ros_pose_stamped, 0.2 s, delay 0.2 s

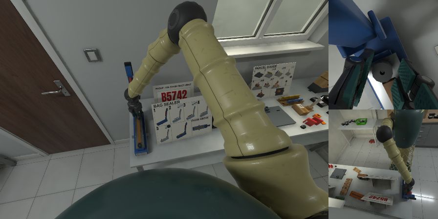R 739 107 109, 13 0 -99, -63 -77 -9, 36. Base. Head -8 49. Camera 128 -12 849, 65 -9 -76, -13 -99 0
pose: {position: {x: 0.7385, y: 0.1072, z: 0.1095}, orientation: {x: -0.940, y: 0.335, z: -0.061, w: 0.024}}
gripper: {position: 0.0364}
base: {forward: 0.0000, left: 0.0000, turn_left: 0.000}
head: {pan: -0.132, tilt: 0.856}

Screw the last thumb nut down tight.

pose: {position: {x: 0.7381, y: 0.1073, z: 0.1091}, orientation: {x: -0.993, y: -0.101, z: -0.064, w: -0.005}}
head: {pan: -0.134, tilt: 0.854}
